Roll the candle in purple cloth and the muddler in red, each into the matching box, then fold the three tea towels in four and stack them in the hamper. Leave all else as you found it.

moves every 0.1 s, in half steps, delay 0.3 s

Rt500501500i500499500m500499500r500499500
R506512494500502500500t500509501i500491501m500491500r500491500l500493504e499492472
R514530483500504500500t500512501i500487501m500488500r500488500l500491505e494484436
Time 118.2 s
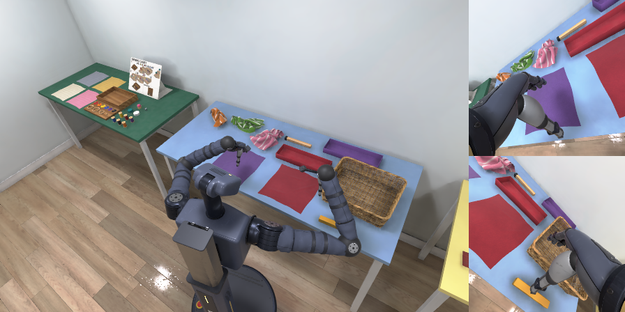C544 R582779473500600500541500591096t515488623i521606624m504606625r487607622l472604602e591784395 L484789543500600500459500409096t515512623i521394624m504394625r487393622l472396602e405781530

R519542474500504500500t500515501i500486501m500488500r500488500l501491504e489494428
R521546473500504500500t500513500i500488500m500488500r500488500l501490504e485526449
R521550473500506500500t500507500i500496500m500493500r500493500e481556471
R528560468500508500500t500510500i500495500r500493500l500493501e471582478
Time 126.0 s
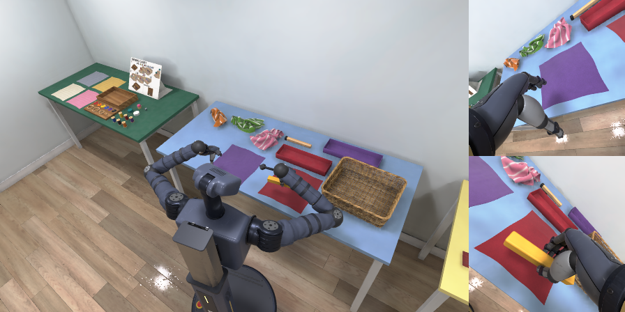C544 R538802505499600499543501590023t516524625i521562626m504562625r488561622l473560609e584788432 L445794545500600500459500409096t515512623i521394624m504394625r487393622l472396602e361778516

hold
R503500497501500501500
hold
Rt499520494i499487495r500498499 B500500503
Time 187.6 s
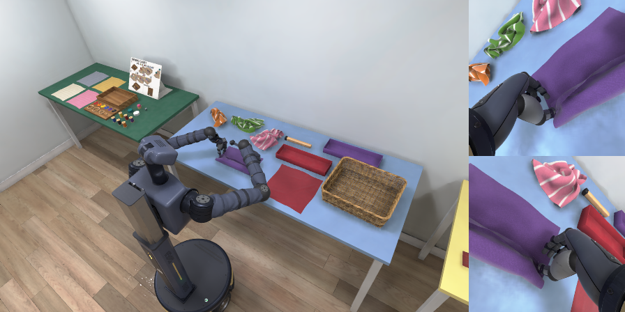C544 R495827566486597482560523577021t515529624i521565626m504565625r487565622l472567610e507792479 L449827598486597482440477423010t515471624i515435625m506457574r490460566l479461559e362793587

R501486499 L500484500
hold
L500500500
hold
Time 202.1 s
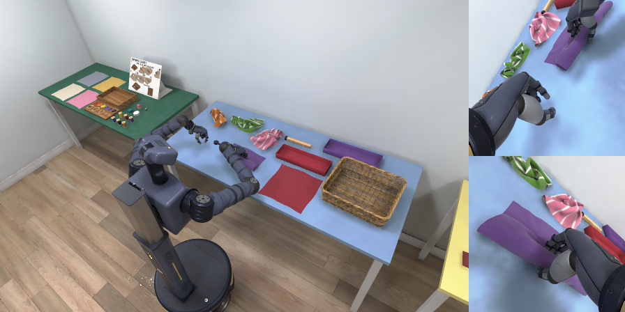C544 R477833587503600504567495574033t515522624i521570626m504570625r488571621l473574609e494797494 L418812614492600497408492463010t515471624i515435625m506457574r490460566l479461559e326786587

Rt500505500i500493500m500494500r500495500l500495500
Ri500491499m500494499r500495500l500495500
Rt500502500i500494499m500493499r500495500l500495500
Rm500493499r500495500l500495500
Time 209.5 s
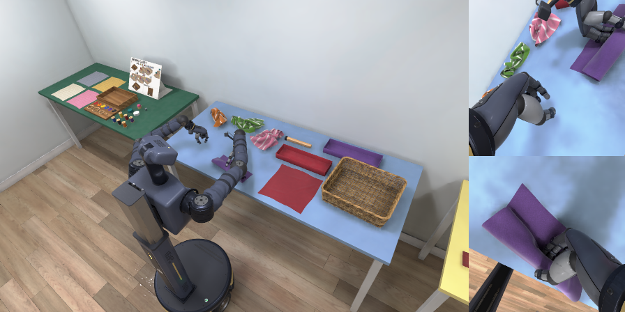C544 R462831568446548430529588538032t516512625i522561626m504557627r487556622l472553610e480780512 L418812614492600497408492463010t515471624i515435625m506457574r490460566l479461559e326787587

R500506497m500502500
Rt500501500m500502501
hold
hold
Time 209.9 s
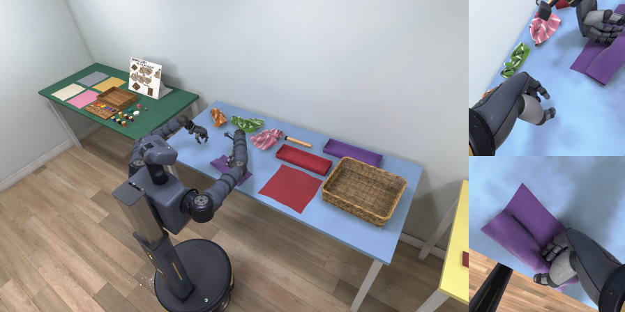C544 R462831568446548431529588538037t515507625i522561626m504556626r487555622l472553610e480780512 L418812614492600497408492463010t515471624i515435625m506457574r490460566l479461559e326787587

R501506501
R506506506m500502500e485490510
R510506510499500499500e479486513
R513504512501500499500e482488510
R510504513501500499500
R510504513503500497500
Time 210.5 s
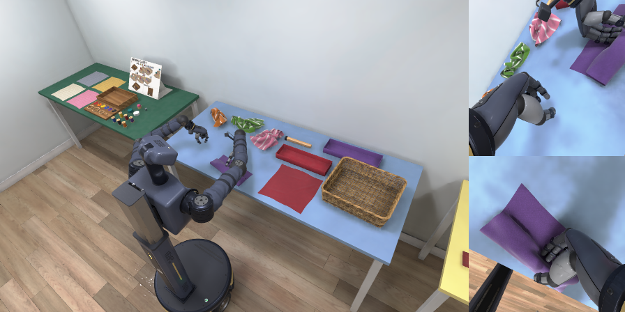C544 R462831568446547430529588538035t515508625i522561626m504554626r487555622l472553610e479779513 L418812613492600497408492463010t515471624i515435625m506457574r490460566l479461559e326787587

R509500511508500494500
R507496510514500491500m500503501
R509490508515500490500
R507486507514500488500t500501500
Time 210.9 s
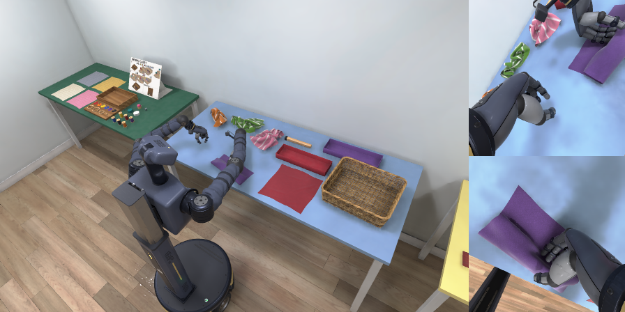C544 R464831571447550431531587539035t515508625i522561626m504554625r487555622l472553610e475777515 L418812613492600497408492463010t515471624i515435625m506457574r490460566l479461559e326787587

R504482507513500490500
R503484506513500493500
R501490501507500496500t499500500
hold
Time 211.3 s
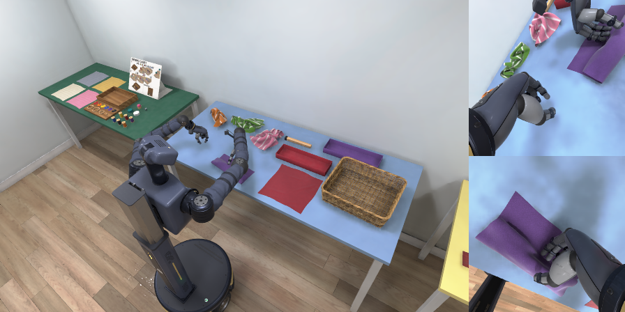C544 R466830573452560437537580547036t515508625i522561626m504556626r487555622l472553610e482776511 L418812614492600497408492463010t515471624i515435625m506457574r490460566l479461559e326787587

hold
hold
R499490499507502496500t500516500i499509499m500513499r500513499l499510501
R497478497513502490500t500507500i499518499m500518499r500519500l500526500
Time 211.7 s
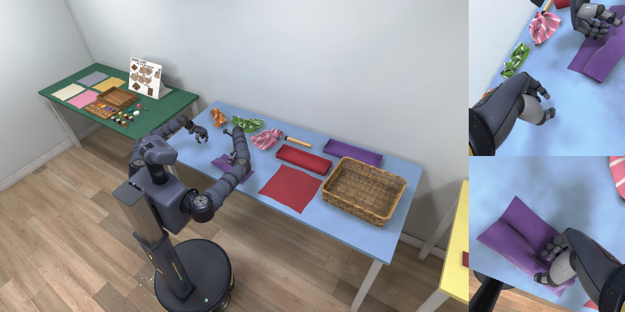C544 R467828573454566440541575552036t515508625i522561626m504556626r487555622l472553610e485774509 L418812614492600497408492463010t515471624i515435625m506457574r490460566l479461559e326787587

R496470493517502488500t500495499i500524499m500527499r500529499l500529500
R490470490518504487500t500488500i500519500m500520500r500522500l501524499
R490470487520504485500t500491500m500513500l501512499e536472471
R487474485521504484500r500505500
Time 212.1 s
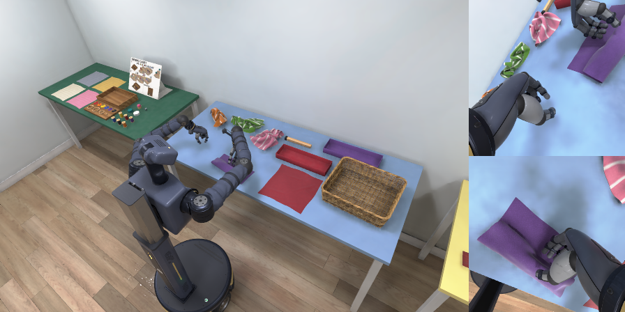C544 R466826573456570444544571555036t515517625i521569626m504567626r487566622l471564611e488773507 L418812614492600497408492463010t515471624i515435625m506457574r490460566l479461559e326787587

R484482482522504483500l500503499
R481490479524506481500
R478496476524506481500
R474498472522506480500
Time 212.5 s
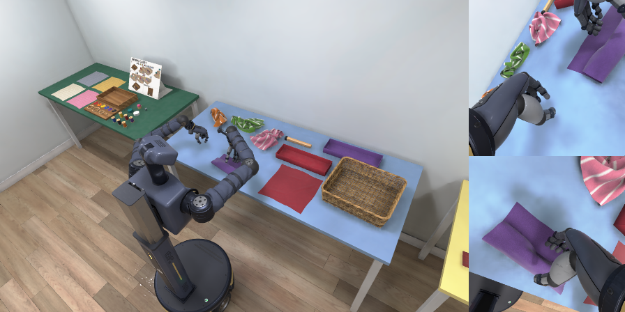C544 R464820572464582456553557563067t515506625i521588626m504588626r487588622l473588610e496767501 L418812614492600497408492463010t515471624i515435625m506457574r490460566l479461559e326787587

R472502468521506481500
R470506465519506483500
R471508464519504483500
R472510465517504483500e500492500
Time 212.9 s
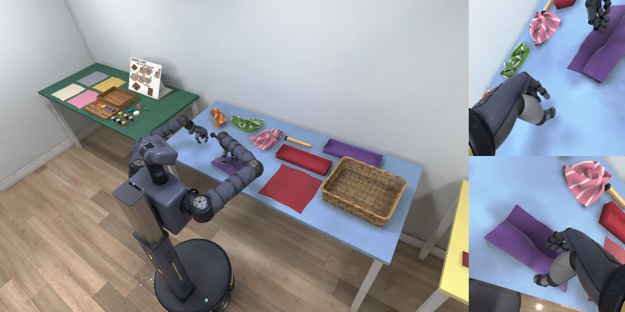C544 R460820567475593473563537569068t515505625i521588626m504588626r487588622l472590609e501764495 L418812614492600497408492463010t515471624i515435625m506457574r490460566l479461559e326787587

R474512469514504486500e494490506
R477514475513504490500
R487510485
R496502493501500499500
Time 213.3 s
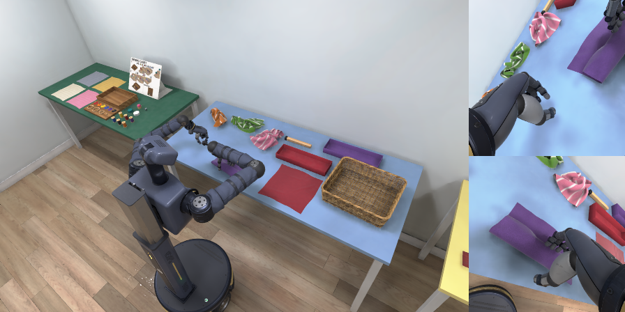C544 R454821560488598488569518570068t515505625i521588626m504588626r487588622l472590609e502763493 L418812614492600497408492463010t515471624i515435625m506457574r490460566l479461559e326787587

hold
R500500500
hold
R499506499
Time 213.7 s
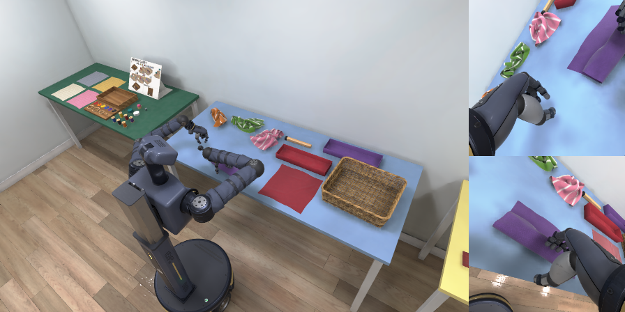C544 R451823557492599494571510570068t515505625i521588626m504588626r487588622l472590609e502763494 L418812614492600497408492463010t515471624i515435625m506457574r490460566l479461559e326787587

R497510494497500500500
R496512493
R496510496
R497506497
hold
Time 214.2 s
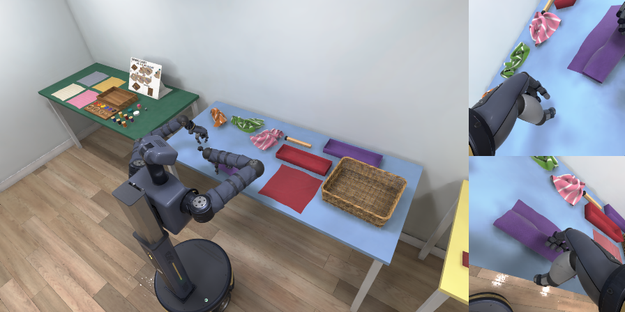C544 R451824556492599493571511570068t515505625i521588626m504588626r487588622l472590609e502763494 L418812614492600497408492463010t515471624i515435625m506457574r490460566l479461559e326787587

hold
hold
R500500500
R500502500
hold
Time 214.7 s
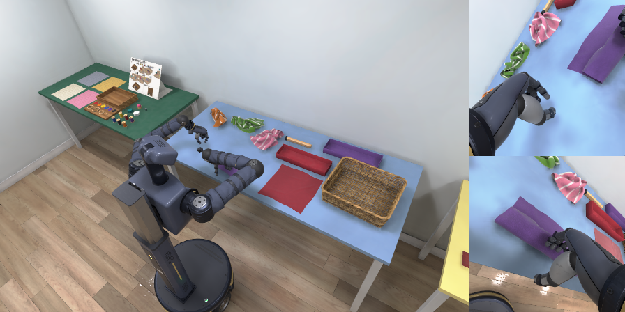C544 R450826556492599492571511570068t515505625i521588626m504588626r487588622l472590609e501764495 L418812614492600497408492463010t515471624i515435625m506457574r490460566l479461559e326787587

hold
R501502499
hold
R500502500
hold
Rm500501500
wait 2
R497502497
R494502494
R493502493
R496502493
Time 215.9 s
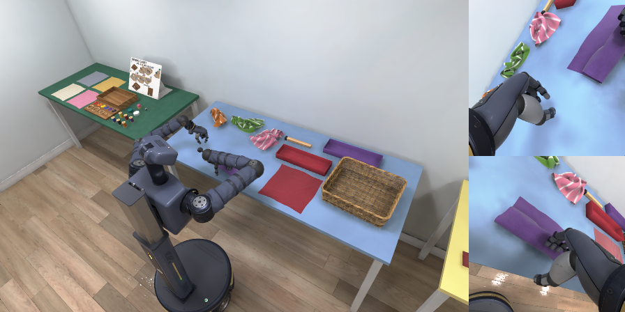C544 R451826556493599493571511570068t515505625i521588626m504588625r487588622l472590609e501764495 L418812614492600497408492463010t515471624i515435625m506457574r490460566l479461559e326787587

R496502493
R494500494m500499500
R493498493
R494500494
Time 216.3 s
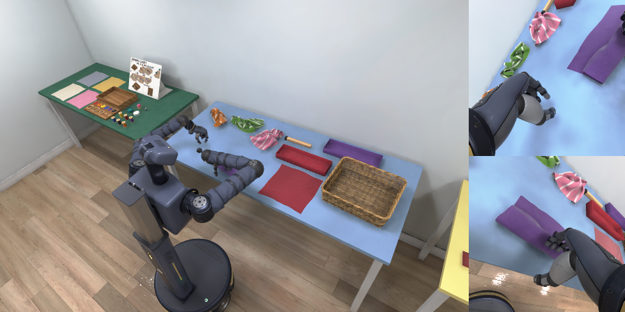C544 R449826555492599492571511570068t515505625i521588626m504589625r487588622l472590609e501765495 L418812614492600497408492463010t515471624i515435625m506457574r490460566l479461559e326787587

R494500494
R494502494
R493502493
R494500494
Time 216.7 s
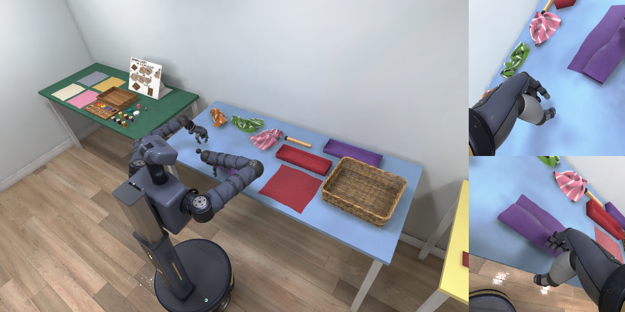C544 R448826553492599492571511570068t515505625i521588626m504588625r487588622l472590609e501765495 L418812614492600497408492463010t515471624i515435625m506457574r490460566l479461559e326787587

R496500496
hold
hold
hold
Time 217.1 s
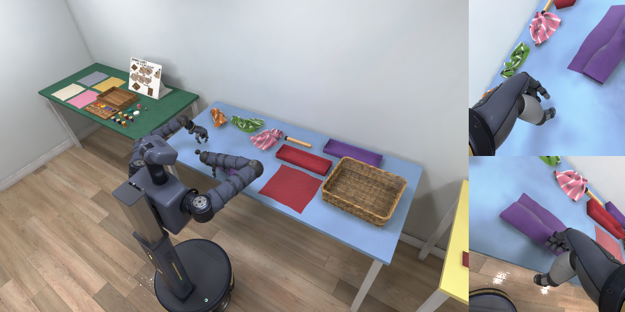C544 R447827552492599492571511570068t515505625i521588626m504588625r487588622l472590609e501765495 L418812614492600497408492463010t515471624i515435625m506457574r490460566l479461559e326787587

R504494501
R509490503
R511490505500502500500
R511492508
R510496510
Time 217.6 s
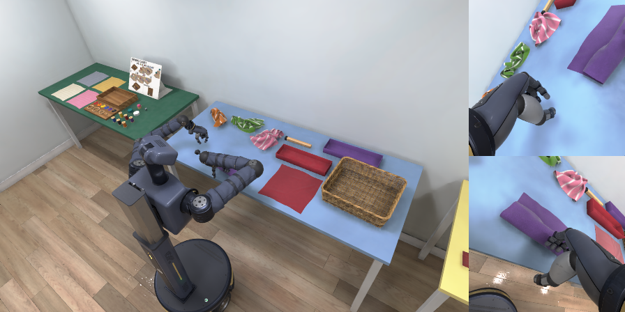C544 R447826552492599492571511570068t515505625i521588626m504588625r487588622l472590609e501765495 L418812614492600497408492463010t515471624i515435625m506457574r490460566l479461559e326787587

R509502511501500499500
R507506510
R506508508
R504506504
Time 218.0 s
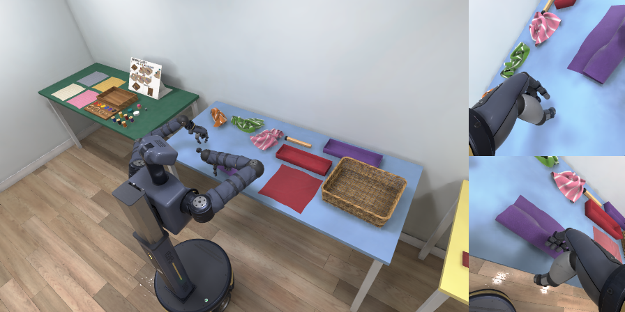C544 R449825554492599492571511569068t515505625i521588626m504588625r487588622l472590609e501764494 L418812614492600497408492463010t515471624i515435625m506457574r490460566l479461559e326787587

hold
hold
hold
hold
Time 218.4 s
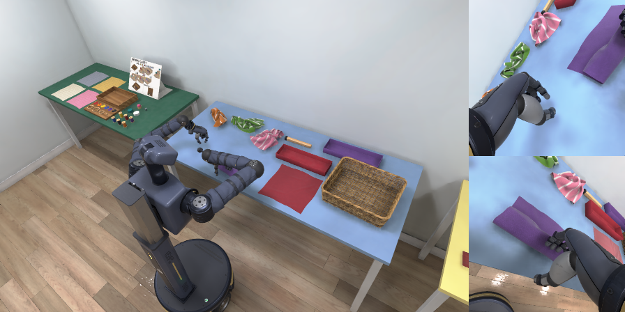C544 R450826556493599493571510569068t515505625i521588626m504588625r487588622l472590609e501765495 L418812614492600497408492463010t515471624i515435625m506457574r490460566l479461559e326787587

hold
R500502500
R500504500
R499506499
Rm500501500
hold
R500506500
hold
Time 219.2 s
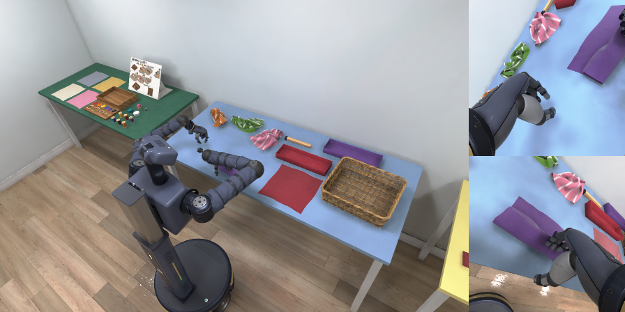C544 R450826555493600493572510569068t515505625i521588626m504588625r487588622l472590609e501765495 L418812614492600497408492463010t515471624i515435625m506457574r490460566l479461559e326787587

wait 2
R499508499
R496508496i501499499
R494506492
R494506492
R494504494
R494502494i499501501
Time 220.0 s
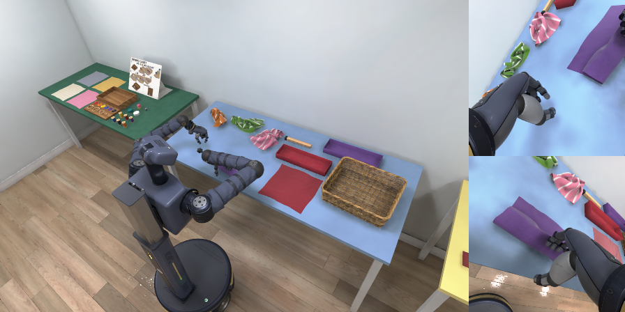C544 R450826555494600494572509569068t515505625i521589625m504588625r487588622l472590609e501765495 L418812613492600497408492463010t515471624i515435625m506457574r490460566l479461559e326787587

R493502493
R494502494
R494502494
R493502493
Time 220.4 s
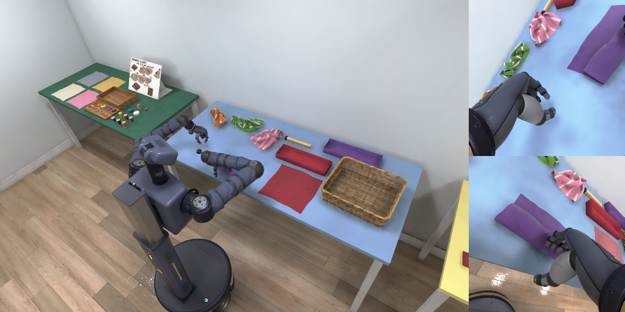C544 R449827554493599493572510569068t515505625i522588625m504588625r487588622l472590609e501766495 L418812614492600497408492463010t515471624i515435625m506457574r490460566l479461559e326787587

R493504493
R494502494
R496502496
hold
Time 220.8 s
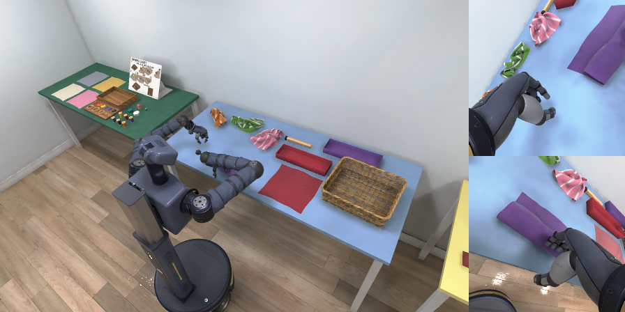C544 R448828552493599493571510569068t515505625i521588625m504588625r487588622l472590609e501766495 L418812614492600497408492463010t515471624i515435625m506457574r490460566l479461559e326787587

hold
hold
R500490500
R500480500
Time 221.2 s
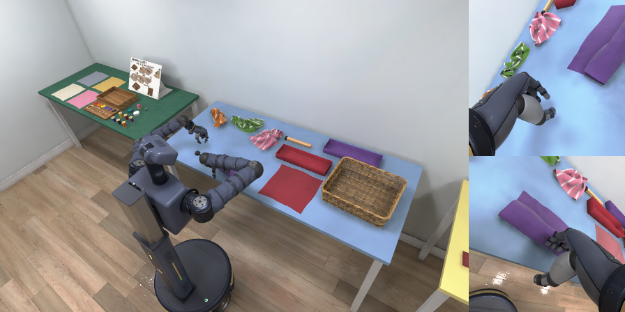C544 R447828552493599493571510569068t515505625i521588625m504588625r487588622l472590609e501767496 L418812614492600497408492463010t515471624i515435625m506457574r490460566l479461559e326787587

R500474500
R500476500
R500484500501500499500
R503494503503500497500
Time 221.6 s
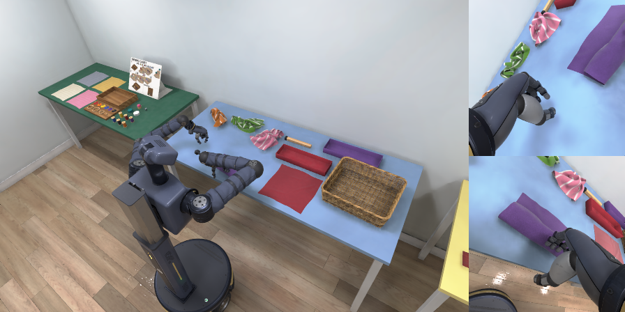C544 R447826552493599493572510569068t515505625i521588626m504588625r487588622l472590609e501766495 L418812614492600497408492463010t515471624i515435625m506457574r490460566l479461559e326787587

R510500510506500494500
R517502517507500493500
R523504525508500491500
R527506529508500491500
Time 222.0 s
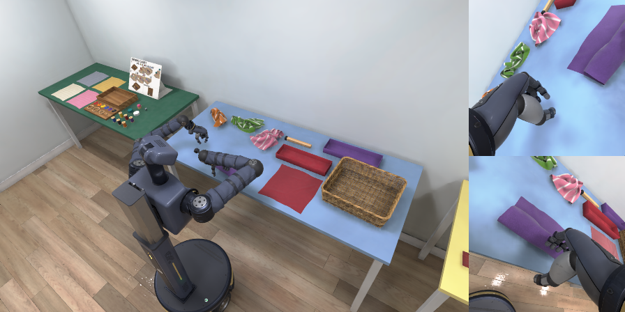C544 R447823552494600494572508569068t515505625i521588626m504588625r487588622l472590609e501764495 L418812614492600497408492463010t515471624i515435625m506457574r490460566l479461559e326787587

R527508529508500491500
R525508526508498491500e500496500
R520512519507498493500
R516518515504500496500
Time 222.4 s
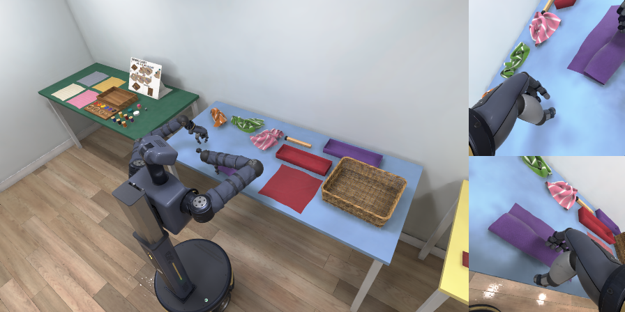C544 R453824558501600500572500570068t515505625i521588626m504588625r487588622l472590609e501764495 L418812614492600497408492463010t515471624i515435625m506457574r490460566l479461559e326787587

R513526512
R512528511
R512524511
R516516515
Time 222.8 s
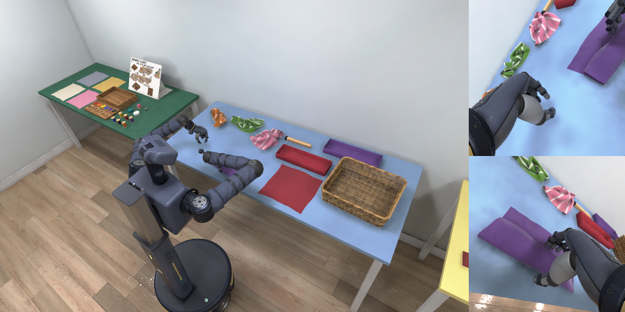C544 R457827562505600504571494570068t515505625i521588626m504588625r487588622l472590609e501765495 L418812614492600497408492463010t515471624i515435625m506457574r490460566l479461559e326786587

R517508517
R516504515
R514500514
R512500511
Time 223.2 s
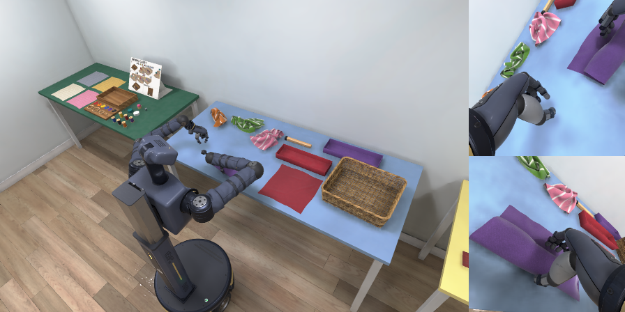C544 R460832565505600504571494570068t515505625i521588626m504588625r487588622l472590609e501768495 L418812614492600497408492463010t515471624i515435625m506457574r490460566l479461559e326786587

R507500507
hold
hold
hold
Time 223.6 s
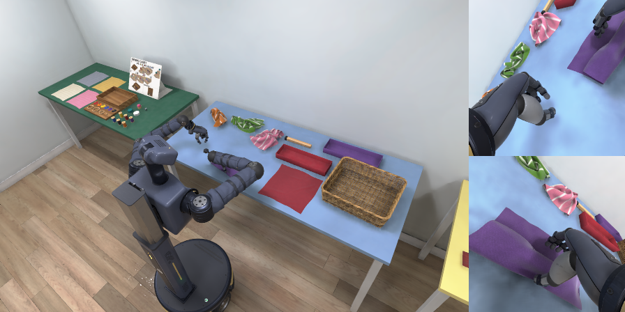C544 R463832568505600504571494570068t515505625i521588626m504588625r487588622l472590609e501768495 L418812614492600497408492463010t515471624i515435625m506457574r490460566l479461559e326786587

R501494501503500500500
R503490503
R504488504
R507490504e501490499
R506490506e501488499
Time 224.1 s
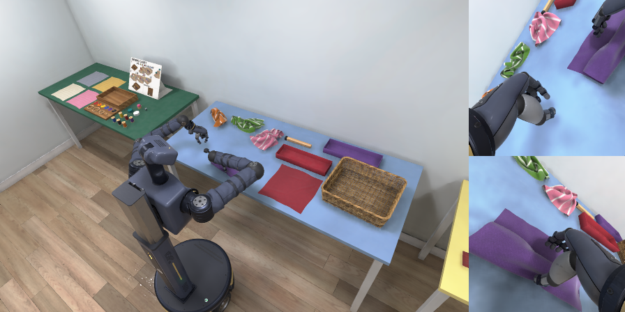C544 R463831569505600505571493570068t515505625i521588626m504588625r487588622l472590609e501768495 L418812614492600497408492463010t515471624i515435625m506457574r490460566l479461559e326786587

R506490506e500490500 Le497498500
R507490507
R507490507t501500499
R507492507
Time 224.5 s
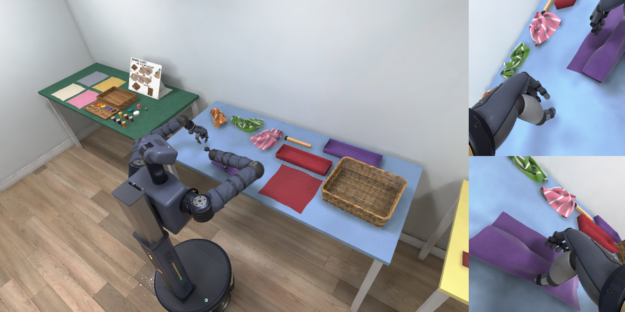C544 R464829570505600505571493570068t515505625i521588626m504588625r487588622l472590609e502766494 L418812614492600497408492463010t515471624i515435625m506457574r490460566l479461559e326786587

R509494508
R509494508t500501500
R507496507
R504498504
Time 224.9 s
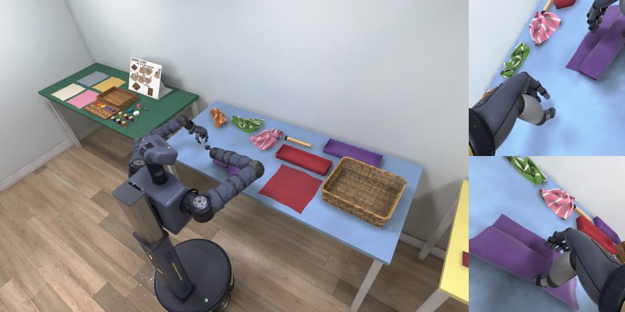C544 R466827571505600505571493570069t515505624i521588626m504588625r487588622l472590609e502765494 L418812614492600497408492463010t515471624i515435625m506457574r490460566l479461559e326786587

Rt500502501
hold
hold
R501492499494500506500
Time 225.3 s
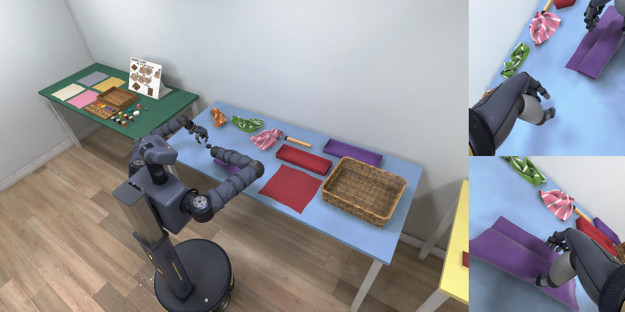C544 R467827572505600505571493570068t515505624i521588626m504588625r487588622l472590609e502765494 L418812614492600497408492463010t515471624i515435625m506457574r490460566l479461559e326786587

R500486497486500514500
R499488499483500517500
R496492496483500517500t500499500
R491502495486500514500
R491510495489500512500
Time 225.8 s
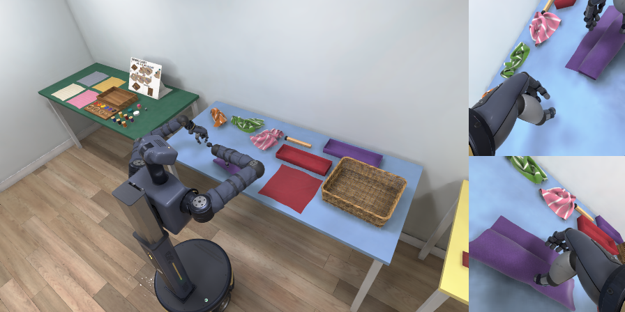C544 R467825572500600500572500570067t515506625i521588626m504588625r487588622l472590609e502764494 L418812614492600497408492463010t515471624i515435625m506457574r490460566l479461559e326786587

R491514495492500509500
R496516496494500506500
R497520497
R499522499e496504501
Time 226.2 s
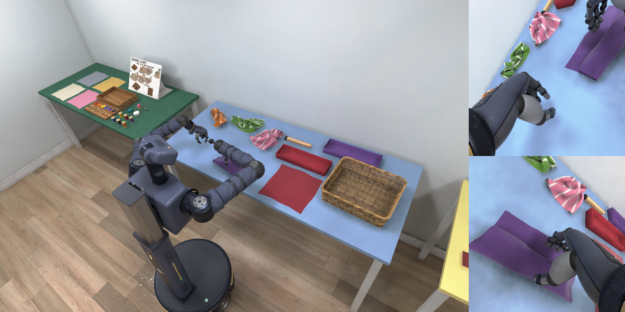C544 R465825571489599490571515569068t515506625i521588626m504588625r487588622l472590609e502765494 L418812614492600497408492463010t515471624i515435625m506457574r490460566l479461559e326786587

R497518497
R494510494
R490504490
R487504485
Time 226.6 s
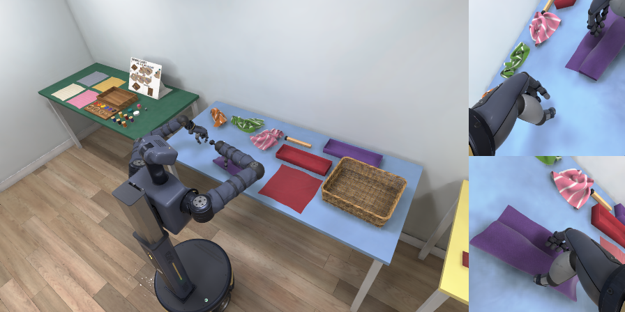C544 R464830570486598487570519569068t515506625i521588626m504588625r487588622l472590609e502767494 L418812614492600497408492463010t515471624i515435625m506457574r490460566l479461559e326786587

R486502483
R484500482
R484498485
R487496488
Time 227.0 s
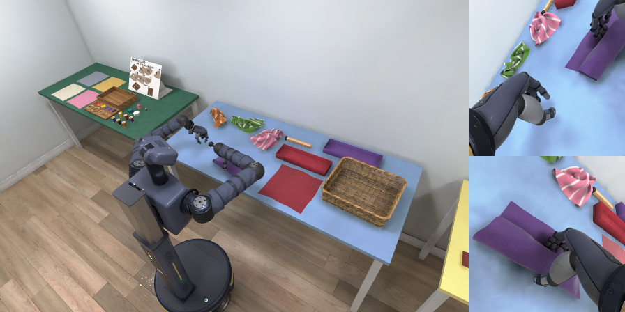C544 R462831568486598487570519569068t515506625i521588626m504588625r487588622l472590609e502768494 L418812614492600497408492463010t515471624i515435625m506457574r490460566l479461559e326787588

R490488490
R493482493
R494480494
R493480493
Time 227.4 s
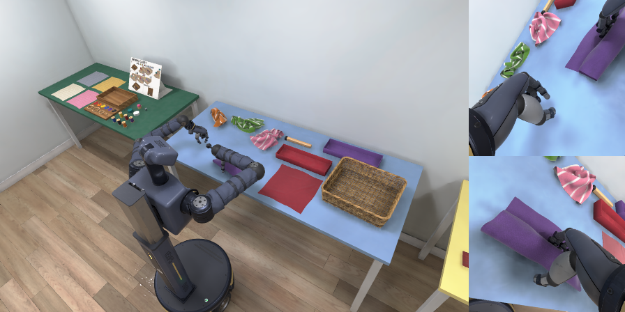C544 R459831565486598487570518569068t515506625i521588626m504588625r487588622l472590609e502768494 L418812614492600497408492463010t515471624i515435625m506457574r490460566l479461559e326787588

R490484490
R488490489
R487494488
R486498486
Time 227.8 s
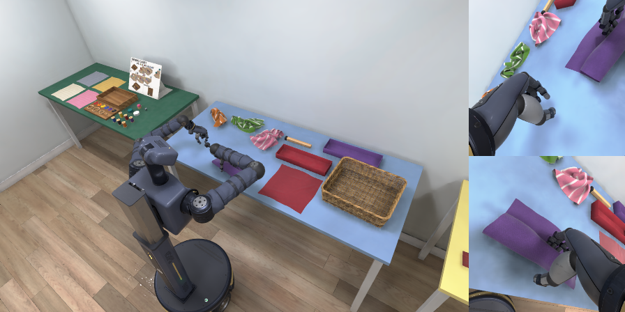C544 R458827563486598487570519569068t515506625i521589626m504589625r487588622l472590609e502766493 L418812614492600497408492463010t515471624i515435625m506457574r490460566l479461559e326787588

R484500485
R486502483
R487502485m500499500e499494501
R486502486
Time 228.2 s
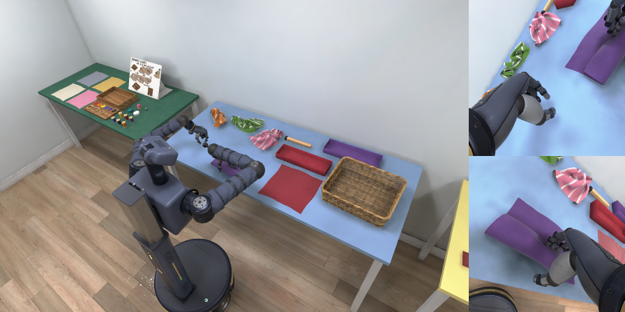C544 R455825561486598487570518569068t515506625i521589626m504589625r487588622l472590609e502765493 L418812614492600497408492463010t515471624i515435625m506457574r490460566l479461559e326787588

R486504486i500499500
R487504488
R490500490m500499500
R491496492
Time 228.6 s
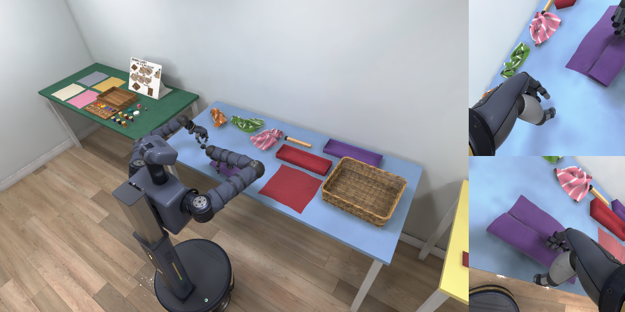C544 R452825558487598488570518569068t515506625i521589625m504589625r487588622l472590609e502764494 L418812614492600497408492463010t515471624i515435625m506457574r490460566l479461559e326786587

R494488494
R497482497m500499500
R499486499
hold
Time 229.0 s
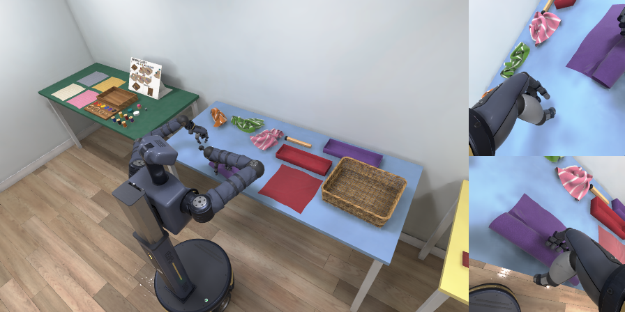C544 R450825556487598488570518569068t515506625i521589625m504588625r487588622l472590609e502764494 L418812614492600497408492463010t515471624i515435625m506457574r490460566l479461559e326786587

hold
hold
R510500507503502497500t500506500i500495500m500495500r500496500l500494500
R517500514505502491500t500509500
